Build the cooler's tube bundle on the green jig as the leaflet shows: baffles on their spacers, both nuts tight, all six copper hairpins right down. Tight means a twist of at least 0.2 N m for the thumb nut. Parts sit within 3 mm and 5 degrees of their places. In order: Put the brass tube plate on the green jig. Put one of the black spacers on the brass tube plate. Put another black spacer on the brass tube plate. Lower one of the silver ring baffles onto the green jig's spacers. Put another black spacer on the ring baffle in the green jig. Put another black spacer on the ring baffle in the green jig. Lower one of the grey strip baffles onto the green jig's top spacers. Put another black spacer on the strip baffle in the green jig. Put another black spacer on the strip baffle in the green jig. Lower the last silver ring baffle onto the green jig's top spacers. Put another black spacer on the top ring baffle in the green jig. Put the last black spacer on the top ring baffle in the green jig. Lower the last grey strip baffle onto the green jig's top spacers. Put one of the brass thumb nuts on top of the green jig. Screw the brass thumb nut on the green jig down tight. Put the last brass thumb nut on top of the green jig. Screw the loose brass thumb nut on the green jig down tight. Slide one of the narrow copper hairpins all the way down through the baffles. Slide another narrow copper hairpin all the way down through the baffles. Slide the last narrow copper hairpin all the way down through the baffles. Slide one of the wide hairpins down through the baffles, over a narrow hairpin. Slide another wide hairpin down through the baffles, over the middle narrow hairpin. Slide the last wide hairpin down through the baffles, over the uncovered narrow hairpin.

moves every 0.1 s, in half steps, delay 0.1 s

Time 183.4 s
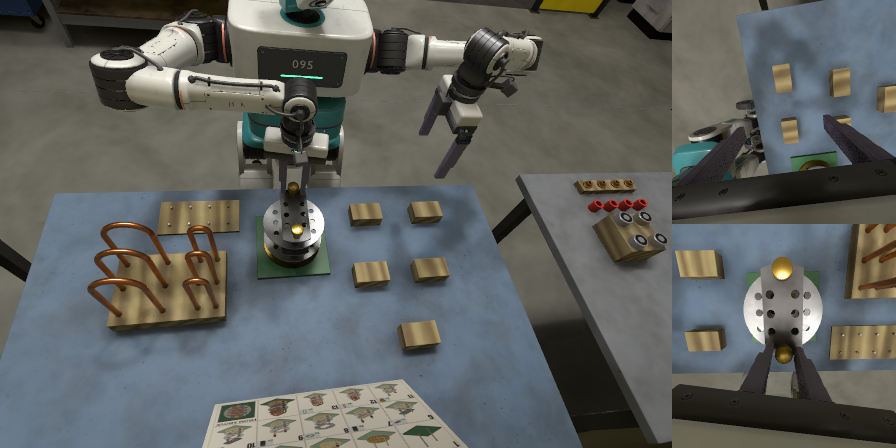C557 R497677385500600500402500481035e422613384 L579654403500600500514500401127e627613453

R500502500500394500479
R500500500500434500500
R500500500500476500500
hold
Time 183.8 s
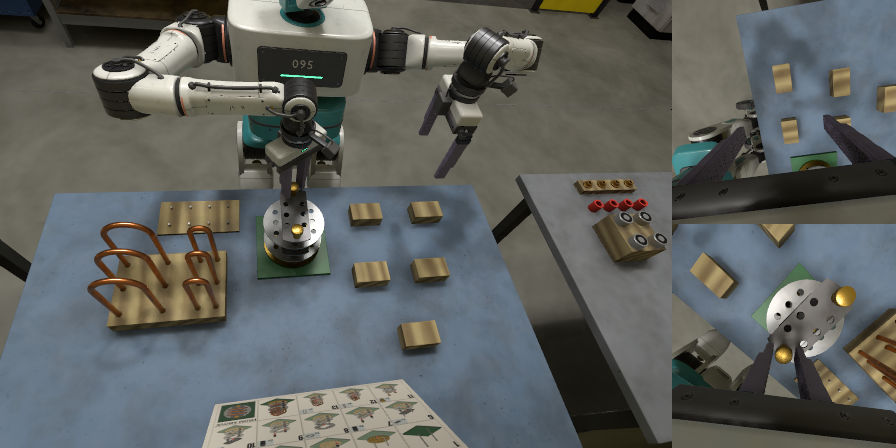C557 R497678385500600500431500428026e423615383 L579654403500600500514500401127e628613453

hold
hold
R500500500500550500500e500486504
R500500500500598500500
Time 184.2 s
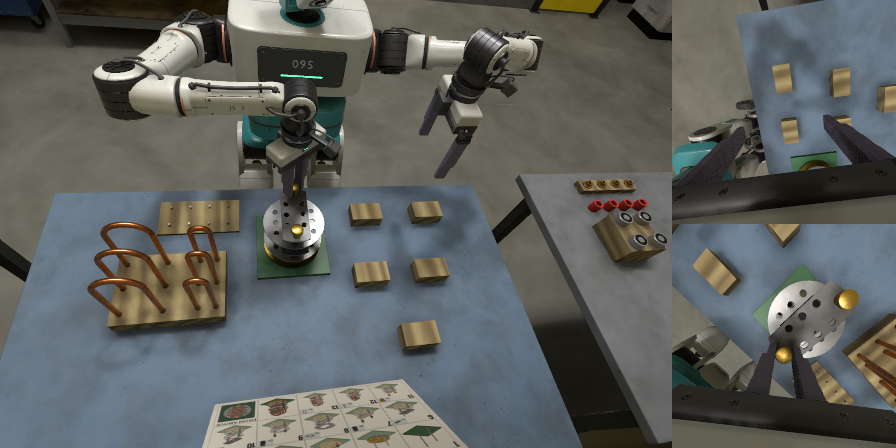C557 R497678385500600500421500438025e423614384 L579654403500600500514500401127e628613453

R500500500500614500500
R500500500500614500500e500478506
R500500500500614500500
R500500500500614500500e499474508
